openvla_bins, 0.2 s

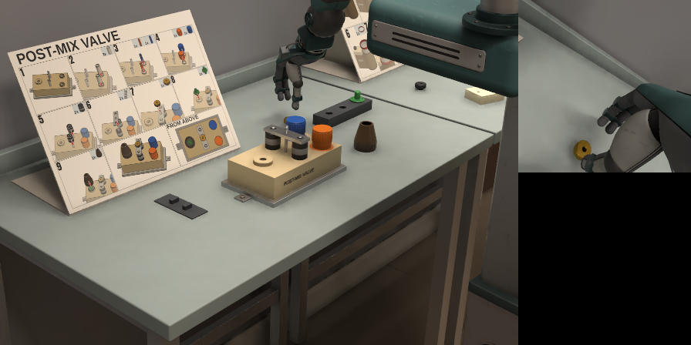R 66 -161 1879, -1 90 43, -42 -40 82, 42, tips 15 18 125, 21 75 125, 4 75 125. Base. Camera 731, 1 -90 -43

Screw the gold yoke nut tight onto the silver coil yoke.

128 128 128 128 128 128 108 128 129 128 128 128 128 128 127 128 128 128 128
